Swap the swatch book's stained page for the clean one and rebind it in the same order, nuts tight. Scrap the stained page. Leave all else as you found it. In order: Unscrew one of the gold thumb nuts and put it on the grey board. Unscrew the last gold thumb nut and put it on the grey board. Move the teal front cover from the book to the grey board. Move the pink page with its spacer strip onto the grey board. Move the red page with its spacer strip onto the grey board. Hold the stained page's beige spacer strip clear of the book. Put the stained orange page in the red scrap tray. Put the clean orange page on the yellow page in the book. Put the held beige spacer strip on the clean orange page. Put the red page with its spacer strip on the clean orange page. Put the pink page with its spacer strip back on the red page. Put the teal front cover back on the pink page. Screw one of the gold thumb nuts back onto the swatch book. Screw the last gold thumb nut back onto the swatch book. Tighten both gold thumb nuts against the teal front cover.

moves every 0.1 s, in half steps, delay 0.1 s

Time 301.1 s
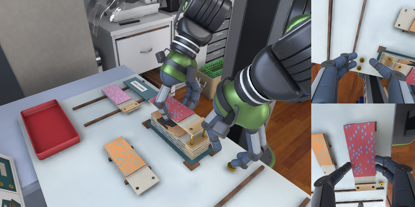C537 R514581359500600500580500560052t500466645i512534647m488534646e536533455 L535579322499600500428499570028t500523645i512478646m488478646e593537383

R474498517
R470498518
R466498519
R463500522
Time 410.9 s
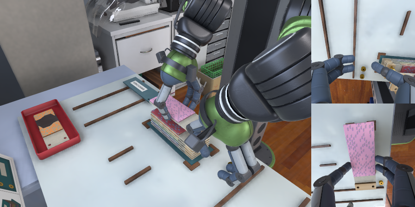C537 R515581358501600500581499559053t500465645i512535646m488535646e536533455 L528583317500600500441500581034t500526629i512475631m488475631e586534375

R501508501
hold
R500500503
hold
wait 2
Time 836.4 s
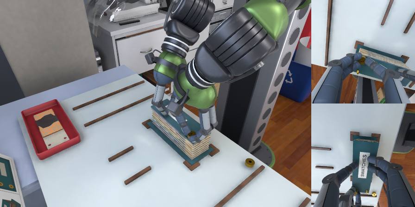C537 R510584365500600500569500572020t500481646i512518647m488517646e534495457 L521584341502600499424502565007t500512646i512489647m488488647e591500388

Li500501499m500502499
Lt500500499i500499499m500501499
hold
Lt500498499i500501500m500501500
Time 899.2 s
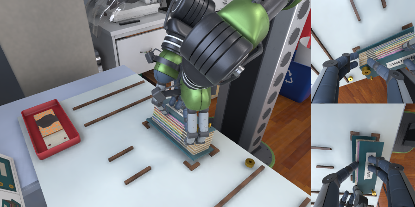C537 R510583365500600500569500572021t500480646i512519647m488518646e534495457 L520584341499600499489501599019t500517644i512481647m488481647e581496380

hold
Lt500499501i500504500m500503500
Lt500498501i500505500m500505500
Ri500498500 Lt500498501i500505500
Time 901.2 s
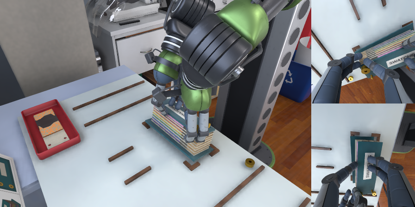C537 R510584365500600500569500572022t500479646i512518646m488518646e534495457 L521584341500600499490501599003t500509644i512490646m488488646e581496380

Lt500502501
L504502504500484500500
L504504504500460500500
L504504504500440500500t500501501
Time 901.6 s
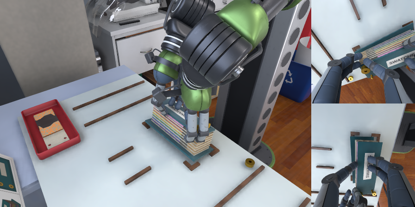C537 R510584365500600500569500572022t500479646i512518646m488518646e534495457 L521584341500600499488501599003t500509644i512490646m488487646e582496380

L504502504499430499500
Rt500501500 L504502504500426500500
L504502504500426500500t500501500
L506506506500426500500t500503501i500498501m500504500
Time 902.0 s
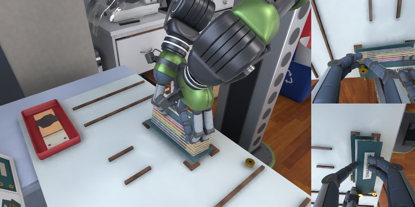C537 R510583365500600500569500572022t500479646i512518646m488518646e534495457 L520584340501600498452502588006t500510645i512490646m488484646e586498383

L504504507500426500500t500503501
R500496500 L503496503500518500500
hold
L500498503
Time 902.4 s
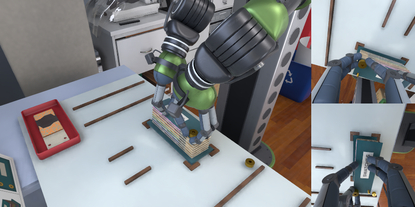C537 R510584365500600500569500572020t500480646i512518647m488518646e534495457 L520584340501600498427502569011t500514646i512488647m488483648e590499387

hold
hold
R501498504
hold
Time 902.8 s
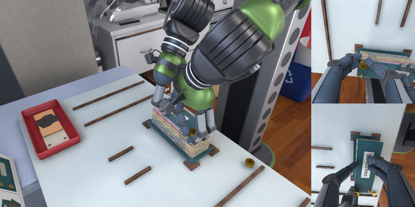C537 R510584365500600500569500572020t500481646i512518647m488518646e534495457 L520584340500600498441502580010t500514646i512488647m488485647e588499385

hold
L503500503t500507500i500493500m500496500
L503500503501506499500
L504498504500538500500
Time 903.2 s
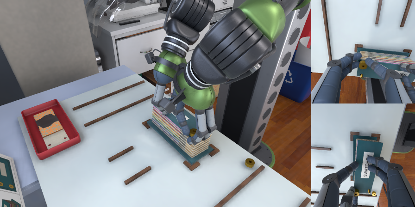C537 R510584365500600500569500572020t500481646i512518647m488518646e534495457 L520584340500600498441502580012t500514646i512487647m488484647e588499385

L504498504499574499500m500499499
L504498504499602499500
L504500504500610497500
L507502507500614497500
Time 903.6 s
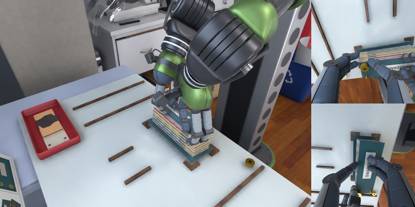C537 R510584365500600500569500572020t500481645i512518647m488518646e534495457 L520583340499600497473503596021t500520645i512481647m488482647e584497381

L510504507500614497500
L513506507500614497500
Ri500501501 L513506504500614497500t500506502
L513508504500614497500t500508503
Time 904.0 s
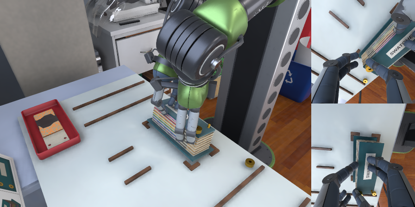C537 R510583365500600500569500572020t500481646i512517646m488518646e534495457 L519583341498600498541503591016t500514643i512481647m488482646e575494377

L513508499497608497500
L510504499499576499500t500503501
L508502500496542501500t500498500
Lt500497499
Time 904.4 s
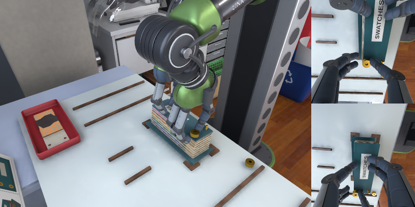C537 R510583366499600497569503572022t500479646i512518647m488518646e534496459 L521584342499600503586499551024t500523646i512481647m488481646e571492377

L500500497
hold
hold
Lt500496500i500504500m500503500
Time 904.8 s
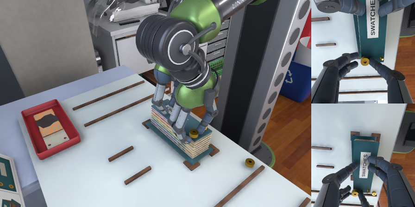C537 R510584365499600499569501572020t500481646i512518647m488518646e534495458 L521584341499600501589501545023t500521646i512481647m488481646e571493378

Lt500495500i500506500m500504500
Lt500495500m500504500
Lt500494500i500504500m500504501
Lt500496499i500502499m500502500
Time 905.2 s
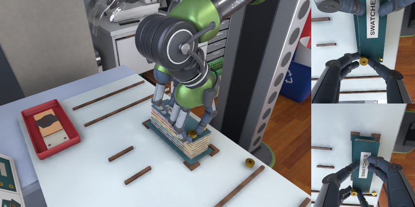C537 R510584365499600499569501572020t500481646i512518647m488518646e534495458 L521584341499600500589501545015t500518646i512486647m488485646e571493378

Lt500496498i500503499m500502499
Lt500496499i500503499m500503499
Lt500496499
hold
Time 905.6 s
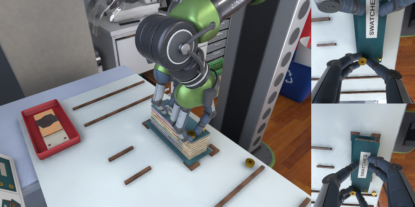C537 R510584365500600499569501572020t500481646i512518647m488518646e534495458 L521584341498600500589501545010t500515645i512488646m488487646e571493378

hold
hold
hold
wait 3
L500500503499476501500
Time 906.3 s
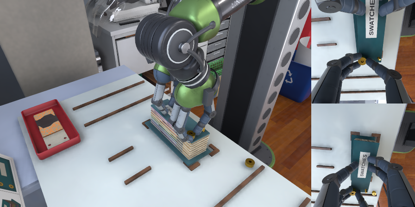C537 R510584365500600499569501572020t500481646i512518647m488518646e534495458 L521584341498600500589502545009t500514645i512488646m488488646e571493378

L500502503499452501500
L500502503499434501500
L499502501500430500500
L497500503500428497500
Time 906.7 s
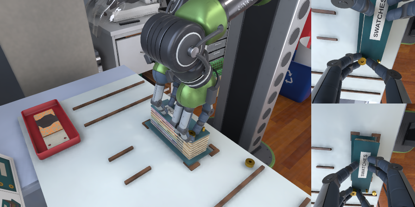C537 R510584365501600499570500572020t500481645i512518647m488518646e533495457 L521584341497600499577503564009t500514645i512488646m488487646e573494378

L500500503501428496500
L500500503501428499500
L500502503500428500500
L500502503500430500500
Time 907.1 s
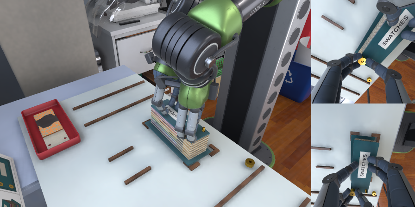C537 R510584365500600500569500572020t500481646i512518647m488518646e534495457 L520584341499600498543502590009t500514645i512488646m488487646e575494377

L500502503500430500500
L500502503500430500500
L500504503500430500500
L499502501500430500500
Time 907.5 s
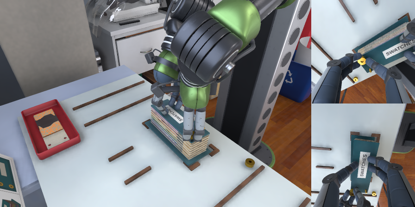C537 R510584365500600500569500572020t500481645i512518647m488518646e534495457 L520584341500600498500502600009t500514645i512488646m488487646e580496379

L501502501500430500500
L500502500499430501500
L501502501499434501500
L501502501499454501500
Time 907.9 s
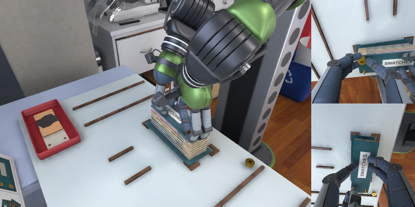C537 R510584365500600500569500572020t500481646i512518647m488518646e534495457 L520584341501600498458502591010t500514645i512489646m488486647e585498383

hold
hold
L499502501500498500500
hold
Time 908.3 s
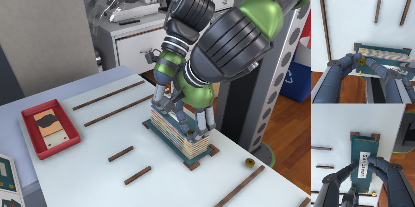C537 R510584365500600500569500572020t500481645i512518647m488518646e534495457 L520584341501600498440502580009t500514645i512489646m488486647e588499386

hold
L501502501
hold
hold
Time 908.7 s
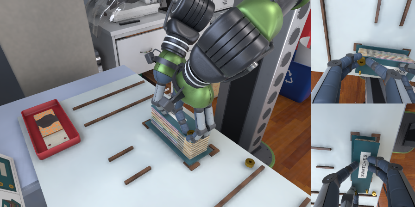C537 R510584365500600500569500572020t500481645i512518647m488518646e534495457 L520584341501600498440502580010t500514645i512489646m488484647e588499385

hold
hold
hold
hold
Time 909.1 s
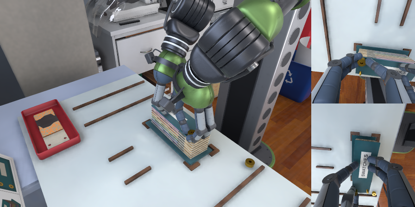C537 R510584365500600500569500572020t500481645i512518647m488518646e534495457 L520584341501600498440502580009t500513645i512490646m488484647e588499385

hold
hold
hold
hold
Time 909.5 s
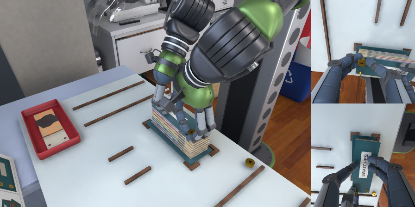C537 R510584365500600500569500572020t500481645i512518647m488518646e534495457 L520584341501600498440502580009t500514645i512490646m488484647e588499385

hold
hold
hold
hold
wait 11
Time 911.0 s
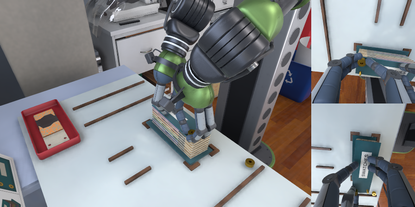C537 R510584365500600500569500572020t500481645i512518647m488518646e534495457 L520584341501600498440502580009t500513645i512490646m488484647e588499385

hold
hold
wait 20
L500500503
L500496503t500501500i500498500m500503499
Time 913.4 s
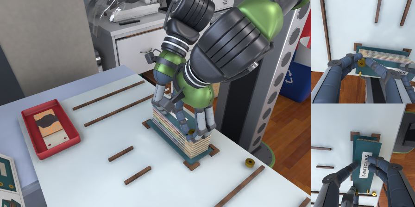C537 R510584365500600500569500572020t500481646i512518647m488518646e534495457 L520584341501600498440502580009t500513645i512490646m488484647e588499385

L500492503t500505500i500493500m500499499
L500488503t500507501i500491501m500497500
L499488501i500492501m500497500
hold
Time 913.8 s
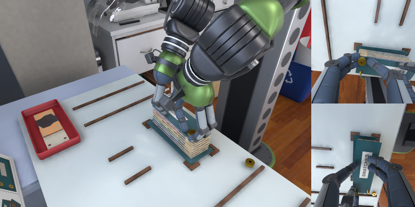C537 R510584365500600500569500572020t500481646i512518647m488518646e534495457 L520583341501600498440502580019t500519645i512483646m488481647e588499386

hold
L501498501
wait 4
L500498503t500503500i500498500m500498500
L500496503t500511500i500489500m500490500
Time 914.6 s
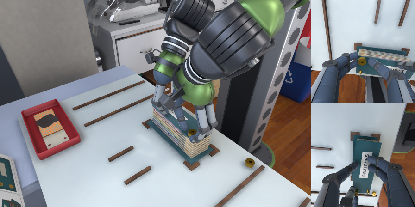C537 R510584365500600500569500572020t500481646i512518647m488518646e534495457 L520582341501600498440502580023t500521646i512480647m488480647e589499386

L500494503t500515500i500485500m500485500
L501492501i500487500
L501492501500492500500m500492499
L501490501500482500500
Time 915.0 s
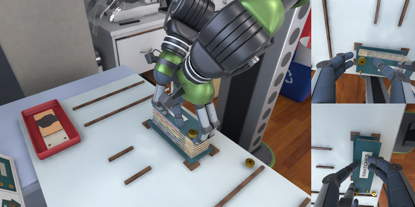C537 R510584365500600500569500572020t500481646i512518647m488518646e534495457 L520582341501600498440502580049t500534646i512468647m488468647e589499386

L501490504500470500500
L501490504500462500500
L503490506499458501500
L504488504499456501500
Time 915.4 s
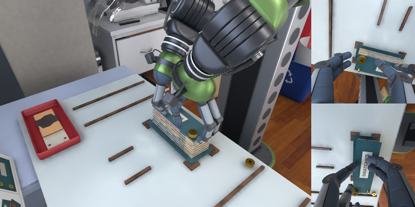C537 R510584365500600500569500572020t500481646i512518647m488518646e534495457 L520580341502600499428502570054t500536646i512465647m488464646e591500388

L507490507500454500500
L508492506500452500500
L510496507500452500500
L508496509499454501500
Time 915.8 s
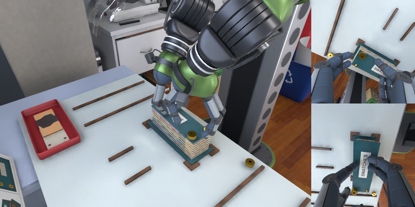C537 R510584365500600500569500572020t500481646i512518647m488518646e534495457 L521579342502600499412502547054t500536646i512465647m488464646e595500393

L508498509499454501500
L510498510499454501500
L511498509500454500500
L511498509500454500500
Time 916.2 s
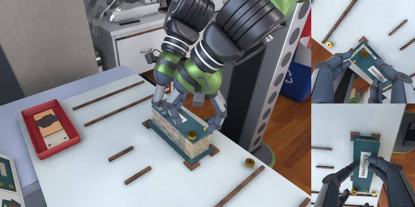C537 R510584365500600500569500572020t500481646i512518647m488518646e534495457 L522578343502600500402502520054t500536646i512465647m488464646e600501397

L510498507499454501500
L508498509499456501500
L508498509499460501500
L507498507500464500500
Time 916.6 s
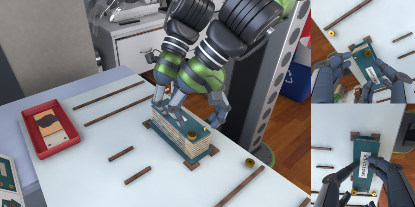C537 R510584365500600500569500572020t500481646i512518647m488518646e534495457 L524578344502600500400502491054t500536646i512465647m488464646e604501401

L508498506500470500500
L506498506500474500500
L506498506500480500500
L504498504500484500500
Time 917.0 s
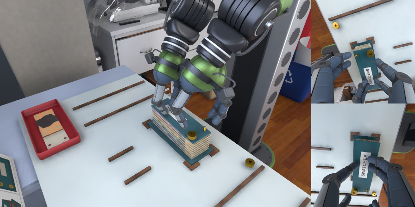C537 R510584365500600500569500572020t500481646i512518647m488518646e534495457 L525578345501600501404501471054t500536646i512465647m488464646e606501403

hold
hold
L501500504499498499500
hold
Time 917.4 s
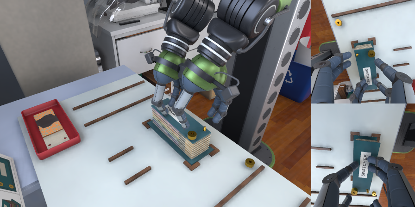C537 R510584365500600500569500572020t500481646i512518647m488518646e534495457 L526578345501600501406501465054t500536646i512465647m488464646e607501403

hold
hold
L500502503t500504500i500496500m500497501
L501506501t500513500i500488500m500488501
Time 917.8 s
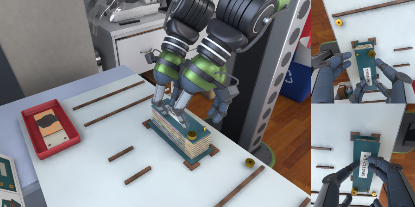C537 R510584365500600500569500572020t500481646i512518647m488518646e534495457 L526578345502600500407502464054t500536646i512465647m488464646e607501403

L501510501t500515500i500485500m500485500
L501514501
L499518501
L499520501
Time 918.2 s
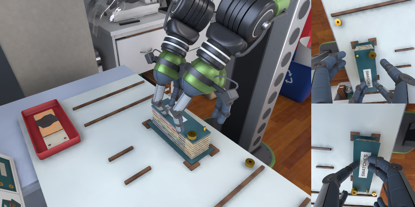C537 R510584365500600500569500572020t500481646i512518647m488518646e534495457 L526580345502600501407502464083t500551646i512451647m488450647e607501403

L500520503
L500518503
L501516501
L501512501
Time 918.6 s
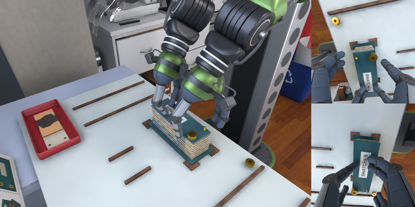C537 R510584365500600500569500572020t500481646i512518647m488518646e534495457 L526584345502600501407502464085t500551646i512449647m488449647e606501402

hold
hold
hold
L500490503
L500482503
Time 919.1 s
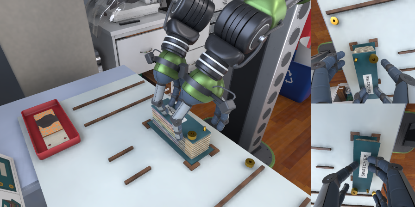C537 R510584365500600500569500572020t500481646i512518647m488518646e534495457 L526586345502600501407502464085t500551646i512449647m488449647e605501402

L501474501
L501470501
L501470501
L501474501
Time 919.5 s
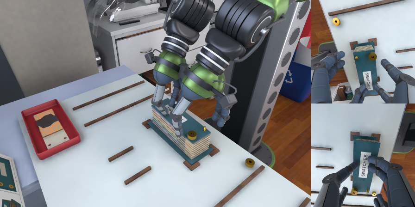C537 R510584365500600500569500572020t500481646i512518647m488518646e534495457 L526582345502600500407502464085t500551646i512449647m488449647e606501403

L501484501
hold
hold
L500498503
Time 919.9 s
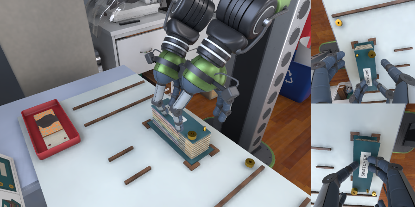C537 R510584365500600500569500572020t500481646i512518647m488518646e534495457 L526579345502600500407502464085t500551646i512449647m488449647e607501403

hold
Lt500497500i500504500m500504500
L506498500t500489500i500511500m500512500
L511498497i500511500m500512500
L519498493500498500500t500489500i500511500m500512500
L523498492500496500500t500489500i500512500m500512500
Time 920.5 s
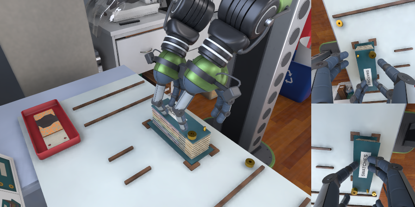C537 R510584365500600500569500572020t500481646i512518647m488518646e534495457 L527578345502600501407502464065t500542646i512459647m488459647e607501403

L528500489t500488500i500512500m500512500
L533500488500496500500t500487500i500512500m500512500
L538502485500494500500t500487500i500513500m500512500
L543504484500494500500t500495498i500504499m500504499
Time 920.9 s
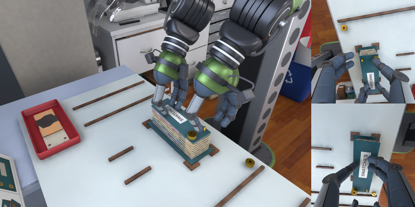C537 R510584365500600500569500572020t500481646i512518647m488518646e534495457 L532579342502600501408502462038t500528646i512473647m488473647e609501405

L546508484500494500500t500483494i500514496m500513496
L546512484499494501500t500498500i500502500m500502500
L546514484497494500500t500486496i500511497m500510498
L547516485499494499500t500504503i500499502m500499502
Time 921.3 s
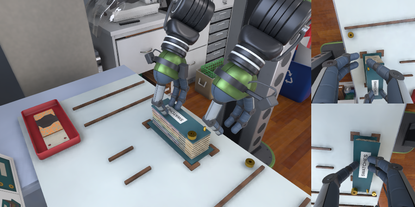C537 R510584365500600500569500572020t500481646i512518647m488518646e534495457 L540580339501600501409501458018t500517644i512482645m488482645e610500408

L546516484499494499500t500493498i500506499m500505499
L544516485500494500500t500507503i500496502m500497502
L541520485500494500500
L537526487500494500500
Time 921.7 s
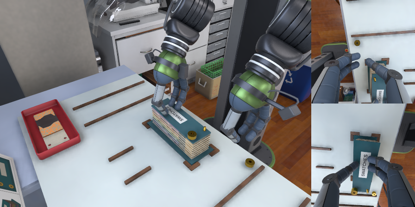C537 R510584365500600500569500572020t500481646i512518647m488518646e534495457 L548584336501600501411501455014t500515644i512484646m488484646e611500410

L531534489499494499500
L526538492499494499500t500501500m500499500
L520538495500494500500
L514536497500494500500
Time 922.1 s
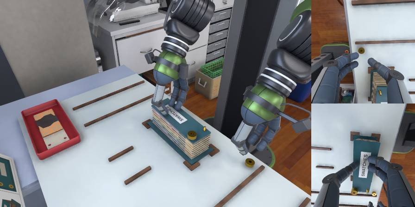C537 R510584365500600500569500572020t500481646i512518647m488518646e534495457 L553590334502600501413502452021t500520646i512481647m488482647e609500410

L507532499
L504528501
L501524501499498501500
L503518503
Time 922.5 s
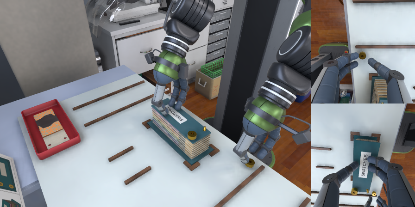C537 R510584365500600500569500572020t500481646i512518647m488518646e534495457 L555596334501600501414502450021t500520646i512481647m488481647e608500409

L501510501499498499500
hold
hold
hold
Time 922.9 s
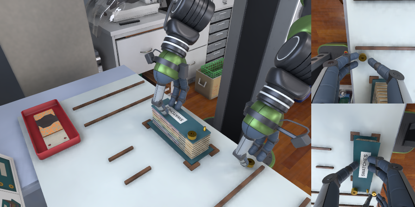C537 R510584365500600500569500572020t500481646i512518647m488518646e534495457 L555598334502600501414502449021t500520646i512481647m488481647e607501408

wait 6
L500500500
L500504497
L500508497
L501510499
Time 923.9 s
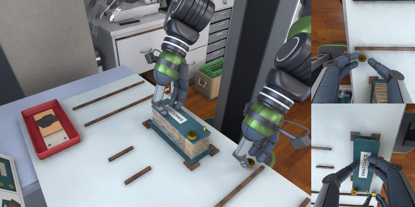C537 R510584365500600500569500572020t500481646i512518647m488518646e534495457 L555598333502600501414502449021t500520646i512481647m488481647e607501407

L501510501
L500508503
L500508503
L500506503
